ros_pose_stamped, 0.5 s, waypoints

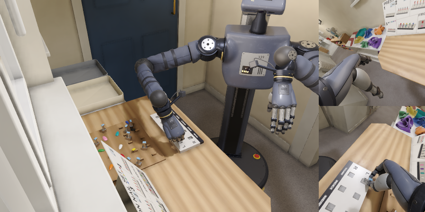R 451 -316 66, -36 4 -93, 73 64 -26, 0, tips 16 37 125, 16 57 125, 7 45 63, -10 43 56, -22 42 51. L 527 23 276, 0 0 -100, -100 0 0, 96, tips 15 12 123, 21 -106 124, 4 -106 125, -13 -107 122, -28 -104 102. Base. Camera 1306 -228 873, -79 -16 -59, -18 98 -2
right_pose: {position: {x: 0.4506, y: -0.3158, z: 0.0656}, orientation: {x: -0.422, y: -0.887, z: 0.061, w: 0.176}}
right_gripper: {position: 0.0000}
right_thumb: {thumb_x: 0.0159, thumb_y: 0.0374, thumb_z: 0.1246}
right_index: {index_x: 0.0162, index_y: 0.0574, index_z: 0.1252}
right_middle: {middle_x: 0.0067, middle_y: 0.0448, middle_z: 0.0625}
right_ring: {ring_x: -0.0100, ring_y: 0.0434, ring_z: 0.0556}
right_little: {little_x: -0.0220, little_y: 0.0420, little_z: 0.0511}
left_pose: {position: {x: 0.5272, y: 0.0233, z: 0.2765}, orientation: {x: 0.707, y: -0.707, z: 0.000, w: 0.000}}
left_gripper: {position: 0.0960}
left_thumb: {thumb_x: 0.0151, thumb_y: 0.0120, thumb_z: 0.1231}
left_index: {index_x: 0.0211, index_y: -0.1057, index_z: 0.1242}
left_middle: {middle_x: 0.0040, middle_y: -0.1062, middle_z: 0.1253}
left_ring: {ring_x: -0.0125, ring_y: -0.1069, ring_z: 0.1216}
left_little: {little_x: -0.0281, little_y: -0.1044, little_z: 0.1022}
base: {forward: 0.0000, left: 0.0000, turn_left: 0.000}

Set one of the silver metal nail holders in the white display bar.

right_pose: {position: {x: 0.4369, y: -0.3132, z: 0.0621}, orientation: {x: -0.426, y: -0.904, z: -0.009, w: 0.028}}
right_thumb: {thumb_x: 0.0176, thumb_y: 0.0494, thumb_z: 0.1209}
right_index: {index_x: 0.0176, index_y: 0.0471, index_z: 0.1211}
right_middle: {middle_x: 0.0067, middle_y: 0.0449, middle_z: 0.0632}
right_ring: {ring_x: -0.0101, ring_y: 0.0437, ring_z: 0.0553}
right_little: {little_x: -0.0216, little_y: 0.0421, little_z: 0.0512}
left_pose: {position: {x: 0.5271, y: 0.0232, z: 0.2766}, orientation: {x: 0.707, y: -0.707, z: 0.000, w: 0.000}}
